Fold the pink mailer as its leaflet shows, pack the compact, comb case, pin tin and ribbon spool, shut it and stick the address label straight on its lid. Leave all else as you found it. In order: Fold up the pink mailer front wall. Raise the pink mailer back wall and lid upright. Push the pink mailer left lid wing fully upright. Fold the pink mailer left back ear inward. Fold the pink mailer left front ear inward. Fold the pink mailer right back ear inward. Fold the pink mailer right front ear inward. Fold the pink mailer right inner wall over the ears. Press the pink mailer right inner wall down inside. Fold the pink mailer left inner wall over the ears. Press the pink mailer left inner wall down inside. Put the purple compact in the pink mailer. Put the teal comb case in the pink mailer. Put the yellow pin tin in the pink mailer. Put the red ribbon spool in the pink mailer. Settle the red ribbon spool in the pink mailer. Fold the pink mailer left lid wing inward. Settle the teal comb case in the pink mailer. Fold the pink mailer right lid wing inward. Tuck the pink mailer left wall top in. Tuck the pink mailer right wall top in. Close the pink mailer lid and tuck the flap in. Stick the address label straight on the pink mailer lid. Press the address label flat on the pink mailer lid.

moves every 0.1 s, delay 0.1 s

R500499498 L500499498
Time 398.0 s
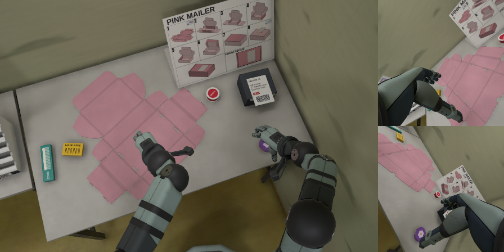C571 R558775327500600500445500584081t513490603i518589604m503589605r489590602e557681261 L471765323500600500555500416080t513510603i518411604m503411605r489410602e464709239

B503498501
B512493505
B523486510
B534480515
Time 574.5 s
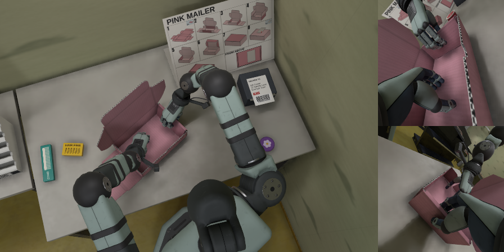C571 R485825366501600501429501430012t514529603i518554605m503554605r489554601e519722354 L458832342500600500485500401045t513490605i518432605m503432605r490431602e440724285

hold
Lm500497501
hold
hold
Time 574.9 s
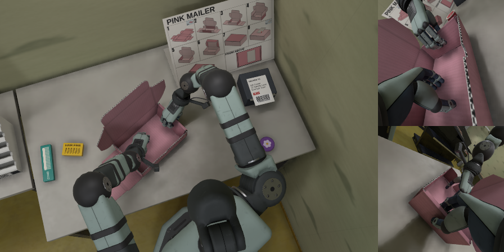C571 R485825366501600501429501430012t514529603i518554604m504554605r489554601e519722354 L458832342500600500485500401045t513490605i518432605m503432605r490431602e440724285

hold
hold
hold
Rt502522490i498485495m500492497
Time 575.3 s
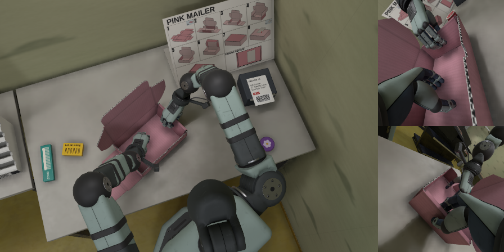C571 R485825366500600501429501430012t514529603i518553604m504554604r489554601e519722354 L458832342500600500485500401045t513490605i518432605m503432605r490431602e440724285

hold
hold
Lm500496500
hold
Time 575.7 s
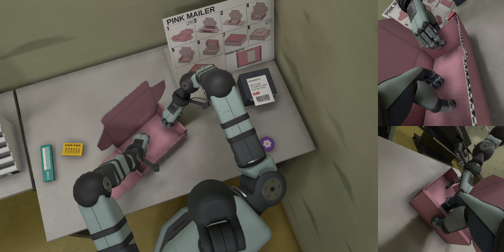C571 R485825366501600501429501430011t514529603i517553605m503553604r489554601e519722354 L458832342500600500485500401045t513490605i518432605m503432605r490431602e440724285

Lm500496501
hold
Lm500498501
hold
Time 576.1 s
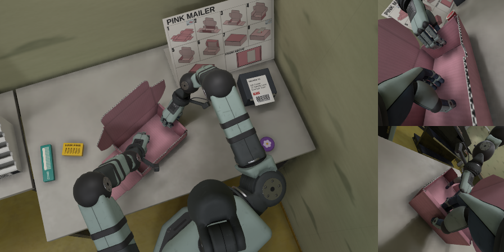C571 R485825366501600501429501430011t514529603i517553605m503553604r489553601e519722354 L458832342500600500485500401045t513489605i518432605m503431605r490431602e440724285

hold
Lm500499501
hold
hold
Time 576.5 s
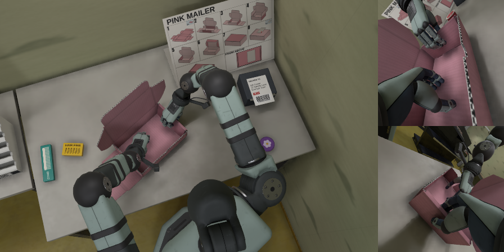C571 R485825366501600501429501430011t514529603i517552605m503553604r489553601e519722354 L458832342500600500485500401045t513490605i518432605m503431605r490431602e440724285

hold
Lt501498500m500499501
hold
hold
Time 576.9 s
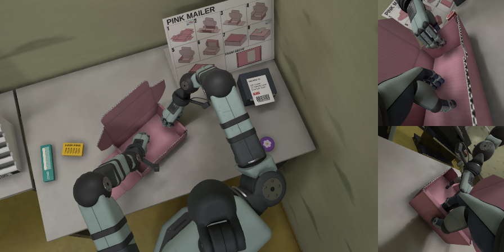C571 R485825366501600501429501430011t514529603i517552605m503553604r489553601e519722354 L458832343500600500485500401045t513490604i518432605m503431605r490431602e440724285

hold
hold
Lm500500501
hold
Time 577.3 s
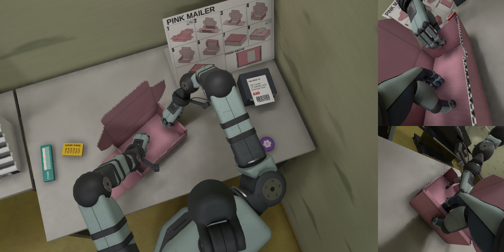C571 R486825366501600501429501430010t514529603i517552605m503553604r489553601e519722354 L458832343500600501485501401045t513490604i518432605m503431605r490431602e440724285

hold
R498501498t501517493i500490497m500495498r500500501
R497503497501501499500t500506498i500497499m500498499r500500501
R497505497501501498500t501500500i500501500m500501500r500501500
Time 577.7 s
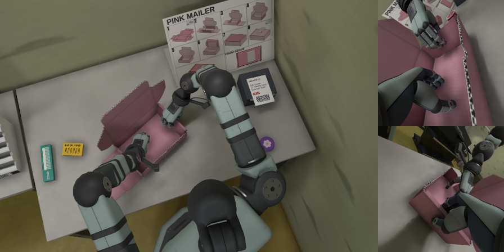C571 R485825366501600501429501430011t513529603i517552605m503552604r489553602e518722354 L458832343500600501485501401046t513490604i518432605m503431605r490431602e440724285

R497508498501500498500t501500500
R498509498501500498500i500502500m500502500r500501499 Lt501497501m500500501
R498508498t500501499i500502500m500502500r500502500
R499507498501500499500t500500499i500503500m500504500r500504500 Lm500500501
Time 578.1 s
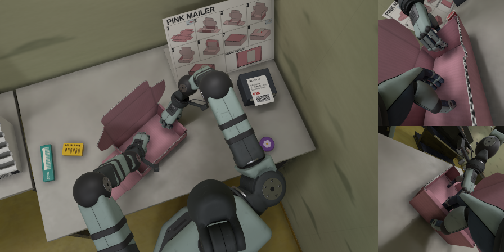C571 R485828365503600503428504430016t514525604i517554604m503554604r489554601e516724353 L458832343500600501485501401046t513490604i518432605m503432605r490431602e440724285

R499506498502500499500t499496500i500505501m500505501r500505500
R499506499502500498500t499495500i501506500m500506501r500504501
R500506500t499495501i501505501m500503501 Lt501496500
Rt499497500i501504500 Lm500501501
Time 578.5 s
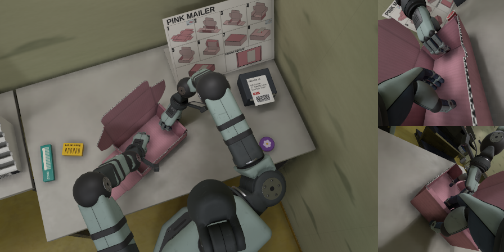C571 R485830365505600505428507430027t513520604i517560605m503560605r489559602e515725353 L458832343500600501485501401045t513490605i518432605m504431605r490431602e440724285

R500501500t500499500i501501500
Ri500499500
Ri500497500
Rt500500501i500499500r500498500
R500501502t500504501i500496500r500495500
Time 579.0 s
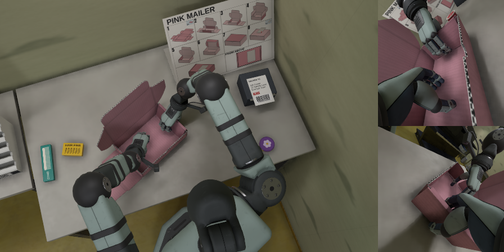C571 R485831365505600505428507430030t513518604i518561605m503561605r489559602e515725353 L458832343500600501485501401045t513490604i518432605m504431605r490431602e440724285

R501501503i500499500r500495500
R501500503500500499500t500505500r500501500
R501499503t500505500i500501500r500501500
Rt500505500 Lm499502500
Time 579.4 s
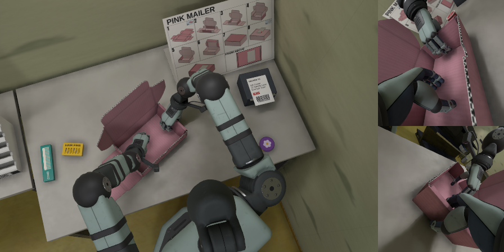C571 R485831366506600505429507430024t513524605i518561606m503561605r489559603e515725353 L458832343500600501485501401045t513490604i518432605m504431605r490431602e440724285

Rt500505500
Rt500505500
Rt500505500
Rt500505498i500495499m500497499r500497499 Lt501496501
Rt501516493i499489497m500494498r501496499
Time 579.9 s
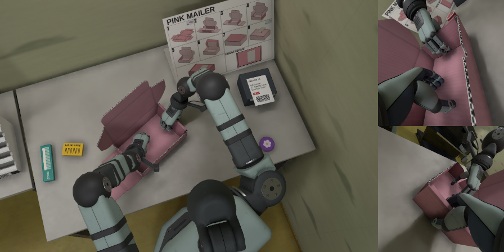C571 R485830366506600505429507430020t513528605i518561606m503561606r489560603e515725353 L458832342500600501485501401045t513490604i518432605m503431605r490431602e440724285

Rt503525488i499483495m501491497r501494498
Rt503526487i499483495m501491497 Lm500503500
Rr500495499 Lt501496500
Lm501502501
